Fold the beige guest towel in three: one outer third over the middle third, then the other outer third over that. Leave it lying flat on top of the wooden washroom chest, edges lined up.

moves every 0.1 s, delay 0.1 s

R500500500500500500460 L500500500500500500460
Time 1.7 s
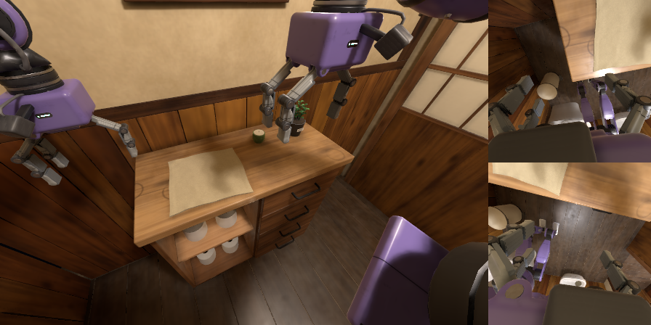C544 R529544320500600500591500541128e608503299 L419566317500600500591500541128e375517246

R494502506500500500460 L502502499500500500460
R485505515500501500460 L506505497500501500460
R475509523 L510508497500501500460
R467512529500501500500 L512510498500501500460
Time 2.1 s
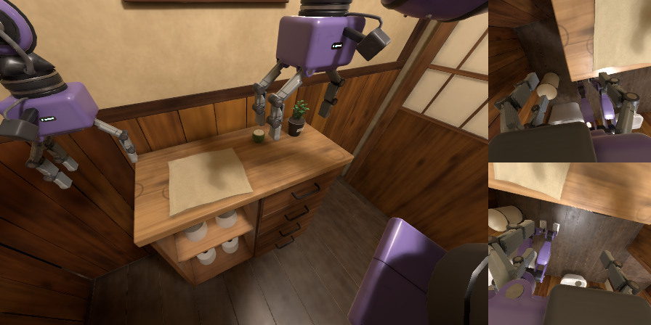C544 R524546325500600500592500540128e605502302 L420568316500600500592500540103e375517246

R463515530 L513511498500501500460
R462516529501501501460 L513511498500501500460
R462516526501501501460 L514512498500502500460
R461517524501501501460 L514512498500501499476
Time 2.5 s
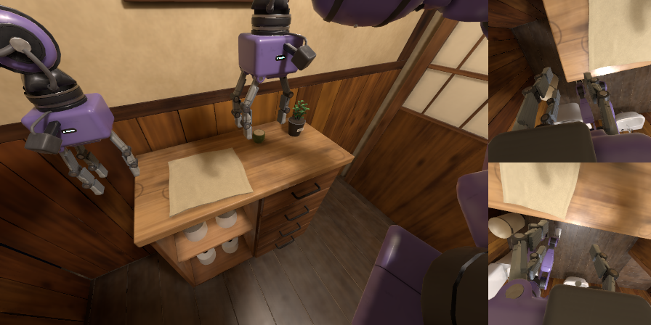C544 R508552338501600499592500538088e591499313 L426572315499600500592500538050e376519248

R459518523502501501460 L514512499500501499500
R458518522502501501463 L513512500500501500500
R459519520501501500500 L513512500500501500500
R459521518501501500500 L513513500500501500500
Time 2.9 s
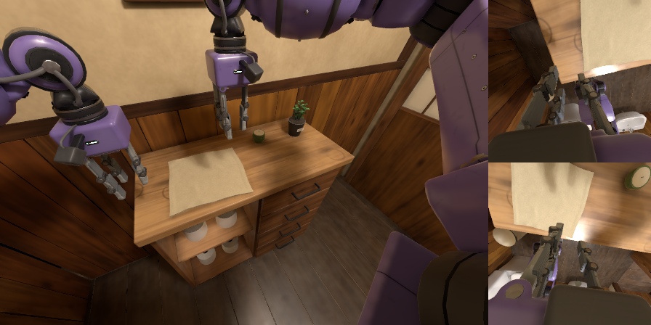C544 R490561348501600499593500537036e573500323 L432578315500600500593500537036e377521251

R458522516501501501500 L512513500500501500500
R457522515501502501500e459507510 L511513501500502500500
R458522513e459508508 L511514501
R458522511501501501500e458511507 L511514501500501499500
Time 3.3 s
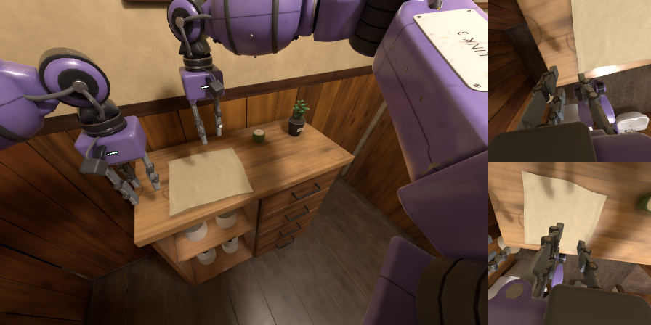C544 R472570355501600499594499535035e554503329 L438584315499600500594501535036e379524254

R458524510501501501500e458514505 L510514501
R458526509501501501500e457516503 L509516501500501500500
R458527507501501501500e457518501 L509516501
R459528505501501501500e458517498 L508515502500501500500
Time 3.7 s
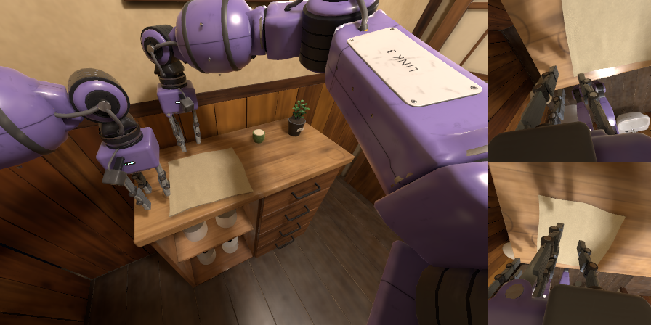C544 R454581360501600499594500533035e535510332 L442591315500600500594500534036e380528257

R461530503501501501500e459519496 L507516501500502500500
R462531501501501501500e460523494 L506517501e501506503
R468530499 L504515501
R476524498501501501500 L503511502501501500500
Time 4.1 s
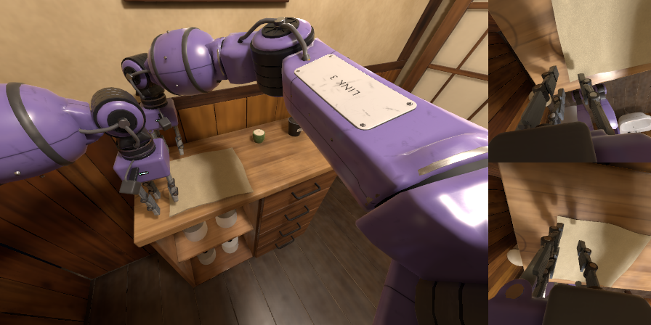C544 R437595361501600499595500532036e516519330 L445598316500600500595500532036e382531260

R487516498 L503507500
R495506499
hold
L500500500
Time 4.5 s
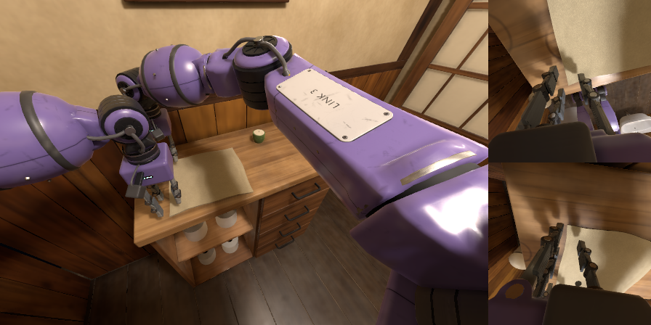C544 R431601360500600500595500531035e508524329 L446600316500600500595500531036e382532261

hold
R500504501 L500505500
R500510502 L500511500499500499500
R500513501 L500513500
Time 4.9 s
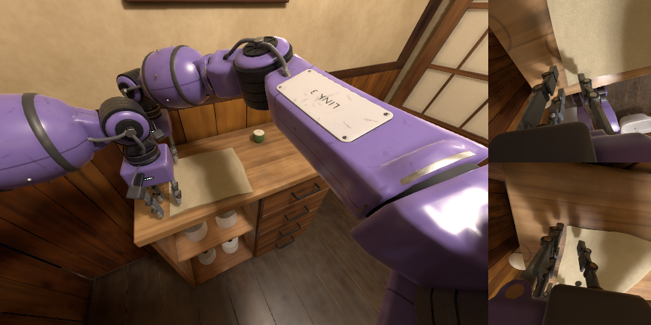C544 R432602361500600500595500531035e508525329 L446602316500600500595500531036e382533261

R499511501 L500511500
R499507500501500500500 L500508500
R500505500 L500505500
L500503500
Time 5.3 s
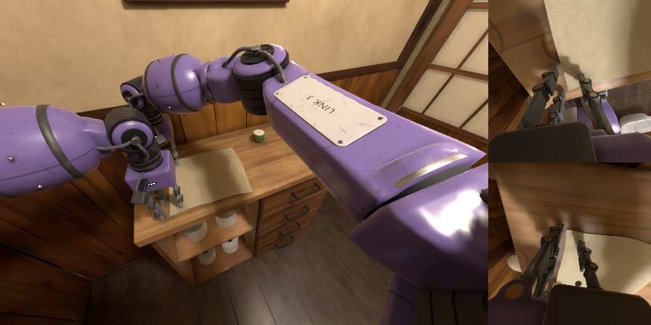C544 R431606361500600501595500531035e508527329 L446606316501600499595500531036e383536261

R500501500
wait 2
R500502500500500500464 L500502500500500500464
R500503500 L500503500
L500503500
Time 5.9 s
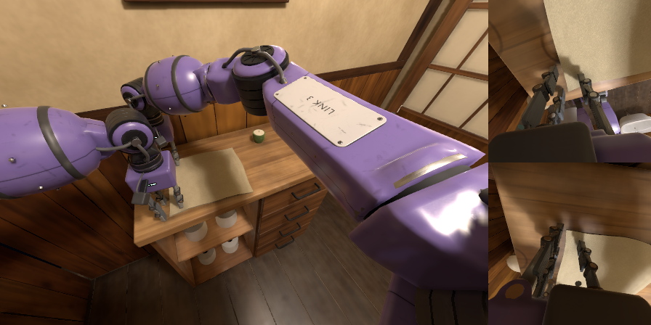C544 R431607361500600501595500531035e508528329 L446607316501600500595499531036e382536261

hold
hold
hold
hold
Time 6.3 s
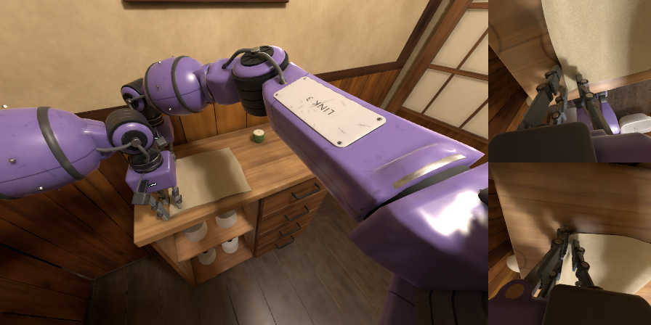C544 R431607361500600501595500531003e508528329 L446607316501600500595499531018e382536261

hold
hold
R504494503498500506500 L505494501497500507500
R509487505495499513500 L510486503495499513500
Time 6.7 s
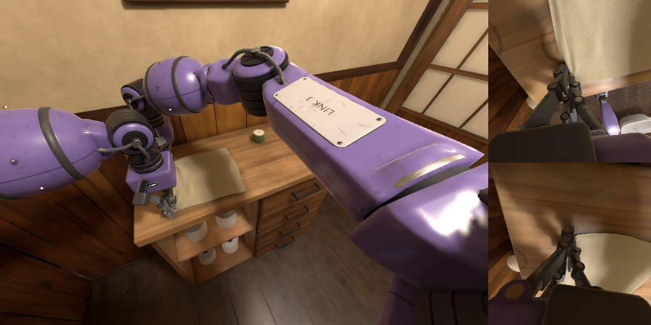C544 R431607361500600500595500531000e508528329 L446607316501600500595499531000e382536261

R515484507494499516500 L517482505495499515500
R517484507495499516500 L520482506494499516500
R518486507495499515500 L522486507494499516500
R521490509495499515500 L525491508494499516500e548482535
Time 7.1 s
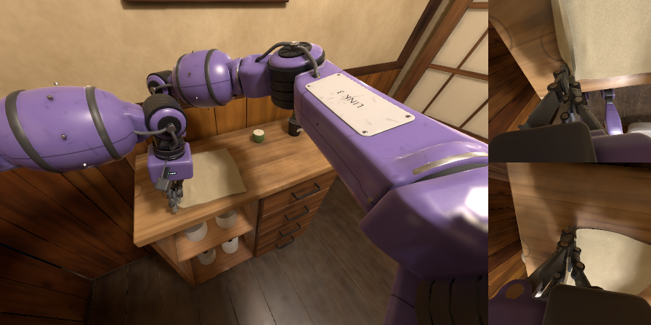C544 R437601362479598493592522532000e526527334 L452600318480598493592522532000e395531275

R523497510494498516500 L526498508494499516500e555475533
R523502510494498516500 L525504508495499516500e560478530
R518507508495499516500 L520509507495499516500e557488524
R511509506496499515500 L514510505495499514500e551494518
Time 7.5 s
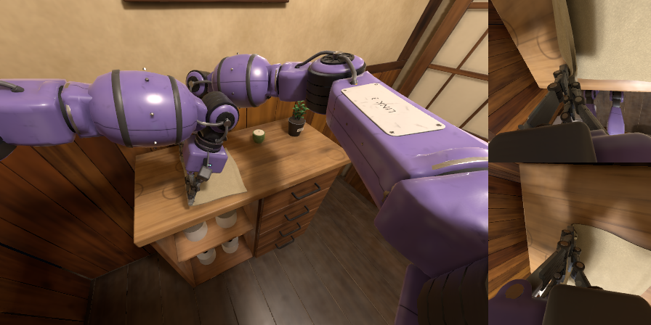C544 R446600366458589485584545531000e546532336 L463599322457589485584545531000e419523289

R506506504497499509500 L507507502497500508500e530496509
Le510499503
hold
R499499501 L500499498500500500500
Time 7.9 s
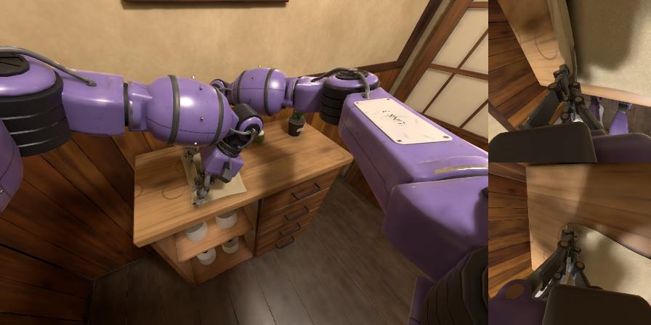C544 R450602367446582480577557529000e553538335 L466602323446582480576558529000e433521294

hold
R500499502501500500536 L501500500500500500536
R500499501
hold
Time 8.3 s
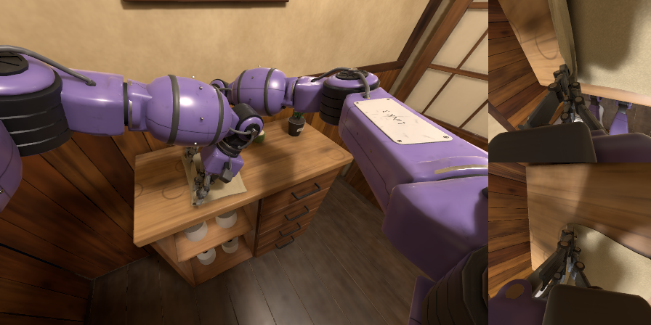C544 R450602367446582480577557530000e553538335 L466602323446582481576558530000e433521294

hold
hold
hold
hold
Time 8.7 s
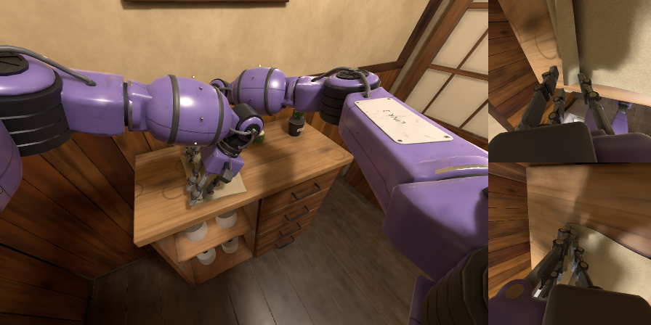C544 R450602367446582481577557530017e554538335 L466602323446582481576558530036e433521294

R500500500
R502500501 L502499500
R510497504501501497500 L509497503501500497500e505491500
R519494507502501493500e503494500 L518494507503501492500e506485499
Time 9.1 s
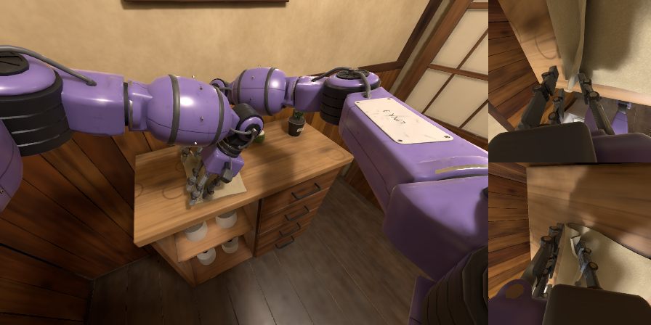C544 R450602367446582481577557530036e554538335 L467602323446582481576558530036e433521294

R527492509504501488500e503478499 L527492509504501488500e502488497
R532493511505501485500 L531492511505501485500e497495498
R534493513506501484500 L532494511506501483500e493499498
R534495513506501483500 L533495511506501483500e490501497
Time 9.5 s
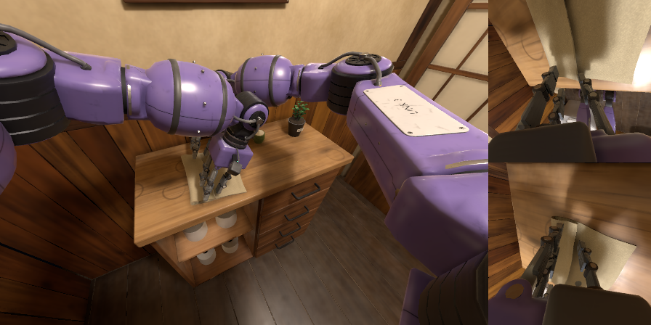C544 R461599371460591487585542531036e556530335 L477599327460591486585542531036e434517293

R534498513506501483500 L532499512506501483500e490510499
R532503513506501483500 L531503512506501483500e488516499
R526507510506501482500 L524507509506501483500e483515497
R517507507505501484500 L516508506506501484500
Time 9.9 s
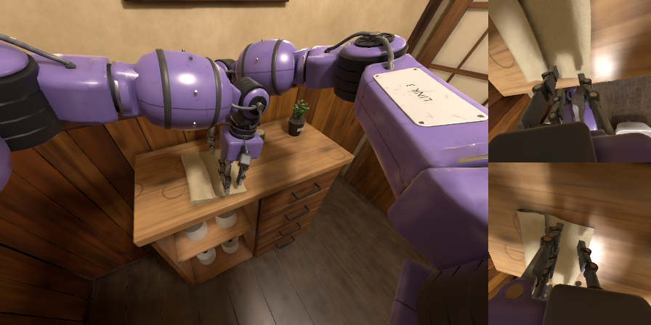C544 R476598377484599495593517532036e556523334 L492598332484599495593517532036e431520293

R508506503503500490500 L507506502504500489500
hold
R501500500501500499500 L501500500
hold
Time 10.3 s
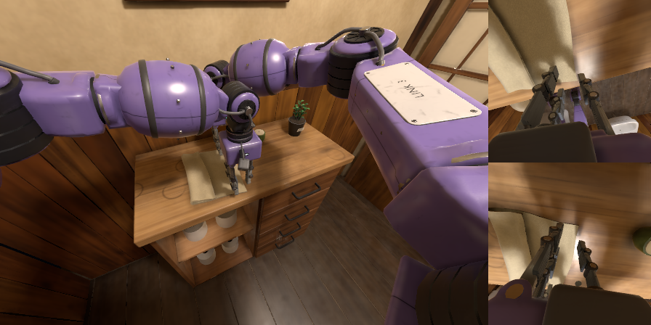C544 R481601379499600500595501532036e552522334 L497600333500600500595500532036e425524291

hold
R501506504499500500500 L500507504
R503512507 L502513508499501500500
R503513506 L502513507
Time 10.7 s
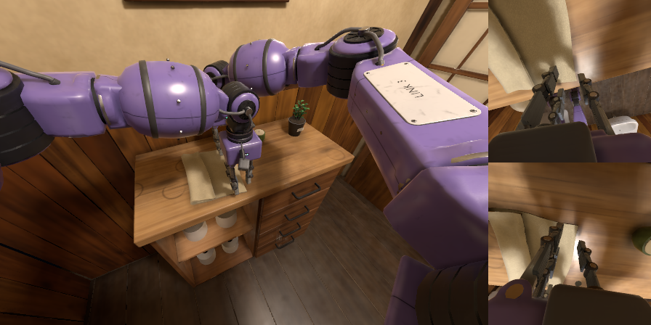C544 R481601379500600500595500532036e551523335 L497601334500600500595500532036e425524292

R501510503 L501509504
R500506500 L500506501
R500503499 L500504500
R500502500
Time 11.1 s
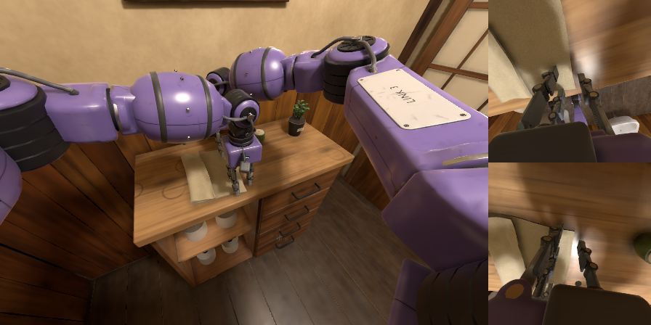C544 R482606381500600500595500532036e551525335 L497606336500600499595500532036e427528293

hold
L499501500
hold
R500501500500500500464 L500501500500500500464
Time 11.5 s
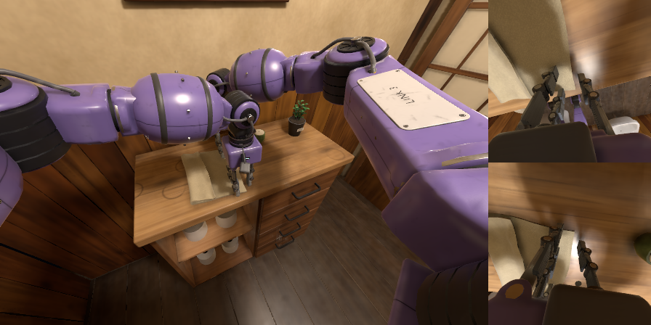C544 R482606381500600500595500532036e551525335 L497606336500600500595500532036e427528293

R500502500 L500503500
R500502500 L500504500
R500502500
hold
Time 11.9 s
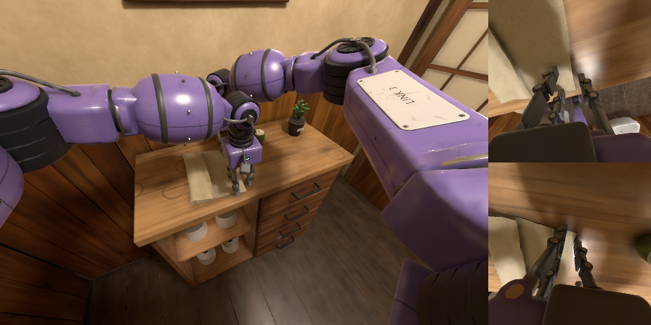C544 R482607381499600500595501532012e551526335 L497607336499600500595501532032e427528293

hold
hold
hold
hold
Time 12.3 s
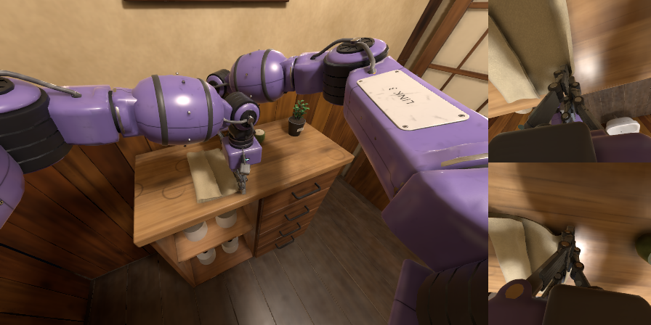C544 R482607381500600500595500532000e551526335 L497607336500600500595500532000e427528293

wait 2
R496492499502500495500 L495492498501500496500
R491483498503501490500 L490482496503500491500
R484478496504501489500 L485478494504501489500
R481478494504500489500 L483478494503501489500
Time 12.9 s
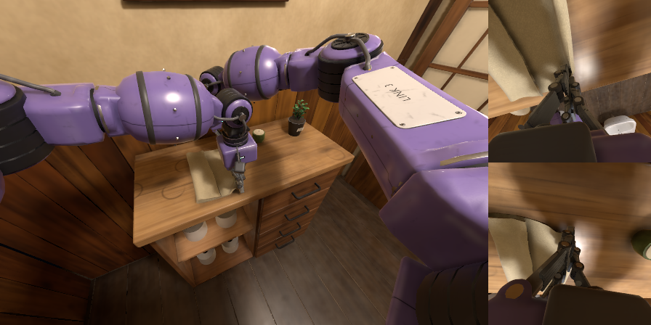C544 R480603380507600502595493531000e546523335 L495603335506600502595493532000e420527290

R480480494504500489500 L481481493503501489500
R478483494504500489500 L478484492503501489500
R474488492504500489500 L474488491503500489500
R472493491504500489500e453497491 L472493490503500489500e463505469
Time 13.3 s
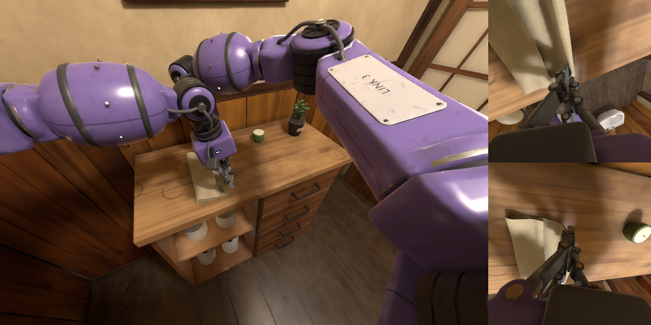C544 R472595377523597507592476530000e530519334 L486595333523597508592476530000e403526280

R472499491505500489500 L472500490503501489500e465507467
R473504492505500489500 L473505491504501489500e467514466
R475511492504500489500 L474512491503501489500e470519466
R477514493504500489500 L477515492503501489500
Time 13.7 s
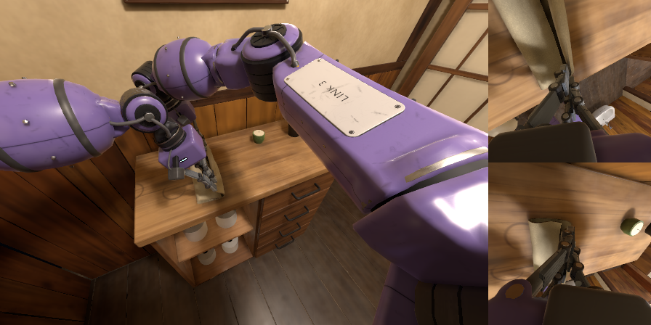C544 R460595374539591512587459528000e509521329 L474594329539591513587459528000e386531266

R482515495505500489500 L482515494504500489500
R488515496504500490500 L488515495503500490500
R494508498503500494500 L494509497
L499503499501500498500
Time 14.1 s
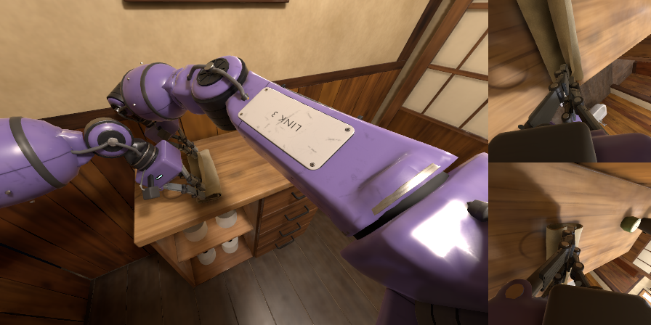C544 R452601371554583516579444525000e490532320 L466601326553583517579444525000e377539253

L501500500
hold
R499500501
R499500501500500500536 L500500500499501500536
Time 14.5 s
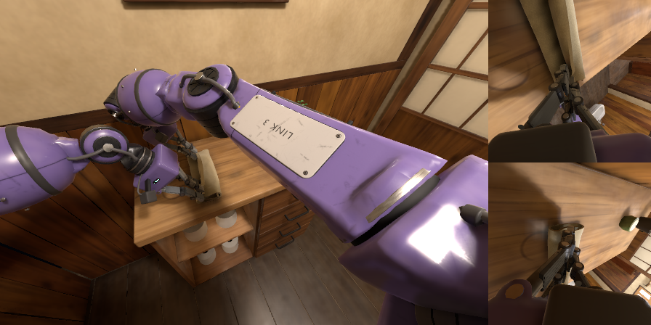C544 R451601371555582517578442524000e488533319 L465601326555582518578442525000e376540252

hold
hold
hold
hold
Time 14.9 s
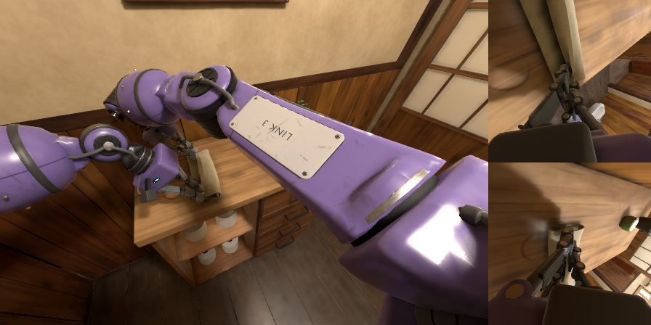C544 R451601371555582517578442524004e488533318 L465601326555582517578443524000e376540252

hold
hold
hold
R499500499500500501500 L498500500500500501500
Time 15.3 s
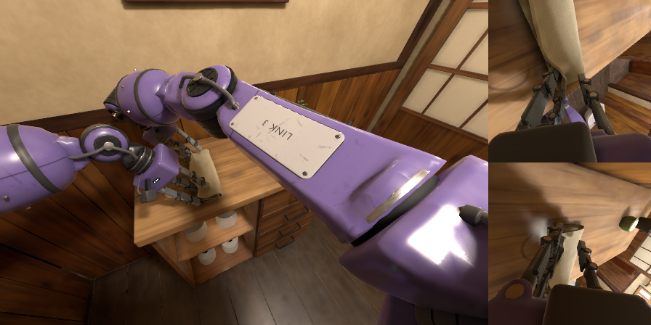C544 R451601371555582517578442524036e488533318 L465601326555582517578443524036e376540252

R491497497499500502500 L491497497500500502500
R482491494498500505500 L482492494499500504500
R476479491497499510500 L473482491496500510500
R479468493495499515500 L470473490494499516500
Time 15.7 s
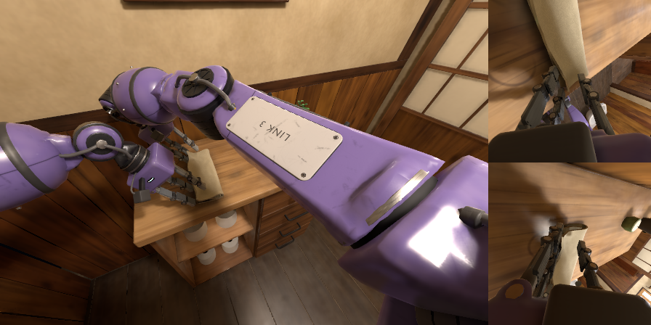C544 R447600370552584516580446525036e486532317 L461600324552584517580445525036e375538250

R494460498494499518500 L475465492494500518500e505463505
R510457503494499518500 L479461493493500518500e508463509
R522457508493500518500 L482458494493500518500
R528461510493500518500 L483459495493500518500
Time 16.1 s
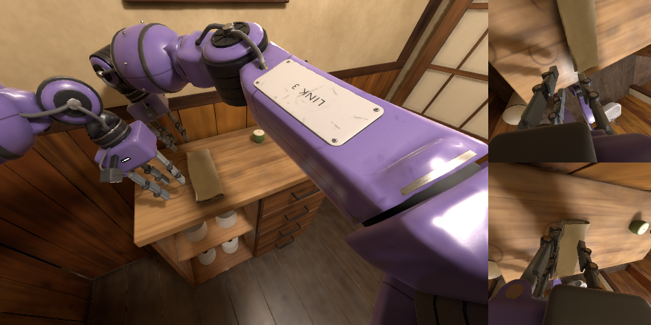C544 R444584369530595511590469529036e501518324 L449585321529595509591469529036e376524251

R530470510493499518500 L485464496493499519500
R526476509493499517500 L489471497494500518500
R516487506496500511500 L494483498496500511500
R505496502
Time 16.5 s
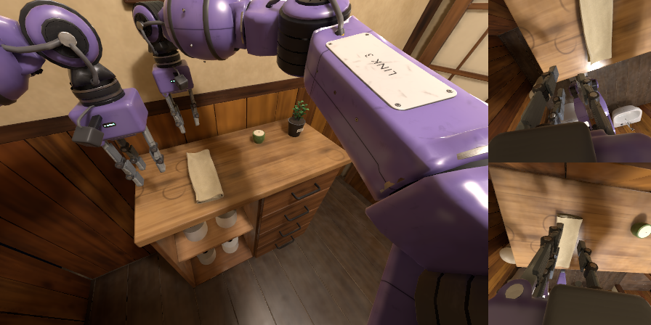C544 R455569372503600502595497532036e527511332 L442570319503600501595497531036e383512257

hold
L498501500
hold
R502500500 L501500500
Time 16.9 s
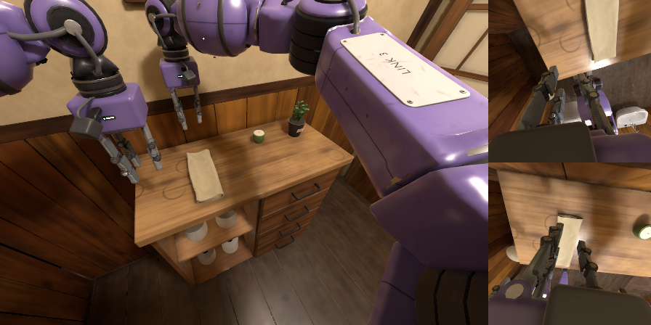C544 R457568373499600501595500532036e531511332 L442568319500600499595500531036e384511258

L501500500
hold
hold
hold
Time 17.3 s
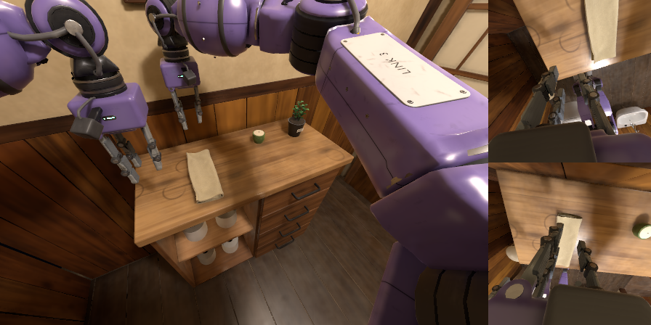C544 R457568373499600501595500532036e531511332 L442568319500600499595500531036e384511258

R500500500
hold
L500501500
hold
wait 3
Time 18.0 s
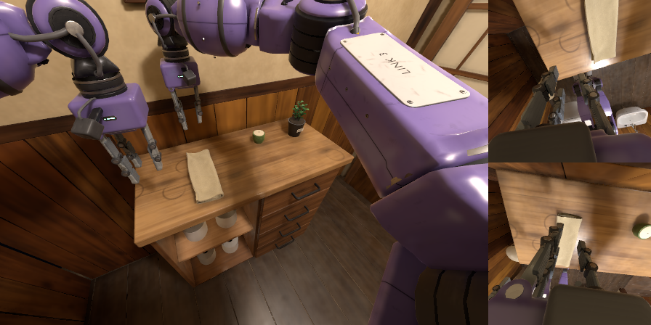C544 R457568373499600501595500532036e531511332 L442568319500600499595500531036e384511258

hold
hold
hold
hold
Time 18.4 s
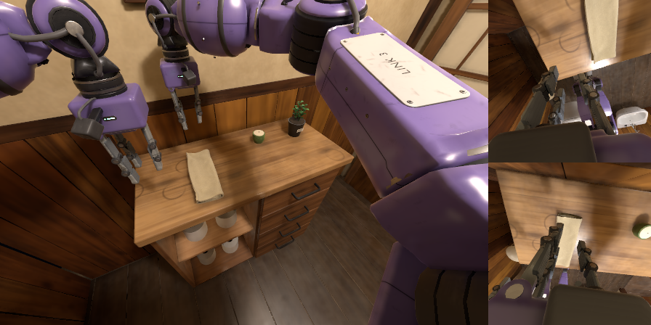C544 R457568373499600501595500532036e531511332 L442568319500600499595500531036e384511258

hold
hold
hold
hold
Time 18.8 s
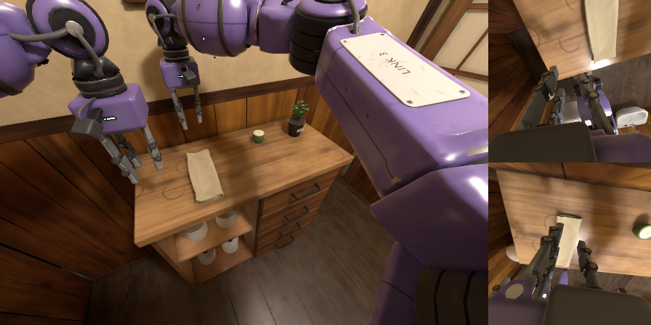C544 R457568373499600501595500532036e531511332 L442568319500600499595500531036e384511258

done
